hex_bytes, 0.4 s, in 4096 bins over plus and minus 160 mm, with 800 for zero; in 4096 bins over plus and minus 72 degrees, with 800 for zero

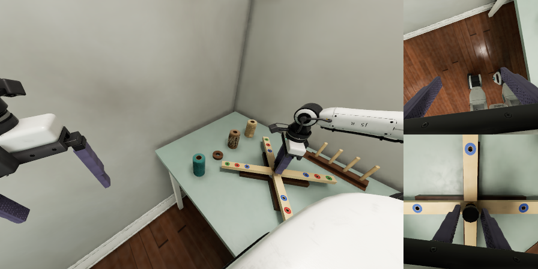R 333 477 367, 0 100 0, 32 0 95, 44. L -277 271 134, 0 100 0, 87 0 50, 128. Base. Head -30 39. Camera 568, 0 63 78, 100 0 0

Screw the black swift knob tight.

80080B8028068002D5A76800800800800800800000800800800800800
